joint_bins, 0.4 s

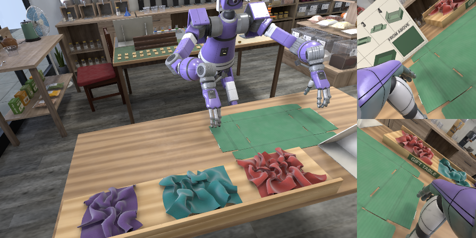R joints 86 39 -48 79 46 -74 28, 647 -252 65, -8 0 -100, 100 0 -8, 96, tips 15 -12 123, 21 106 124, 4 106 125, -12 106 122. L joints 83 43 -45 85 47 -74 27, 630 265 71, -6 0 -100, -100 1 6, 96, tips 15 12 123, 21 -106 124, 3 -106 126, -13 -107 122. Torso joints 380. Base. Camera 1476 -514 658, -82 9 -57, 16 98 -7

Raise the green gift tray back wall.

126 133 129 138 128 125 132 255 128 128 128 128 128 128 128 128 128 128 128 128 126 133 129 138 128 126 132 255 128 128 128 128 128 128 128 128 128 128 128 128 128 180 128 128
